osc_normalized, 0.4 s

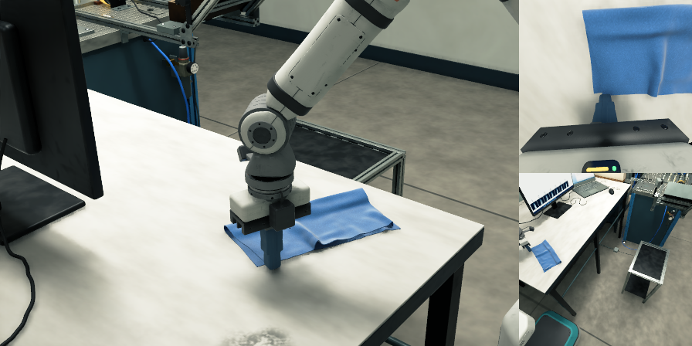R 499 246 16, -1 0 -100, -35 -94 0, 0. Camera -68 900 616, 59 -66 -46, -76 -65 -3

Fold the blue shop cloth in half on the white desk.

[0.002, 0.019, -0.017, 0.000, 0.000, 0.000, 0.99]
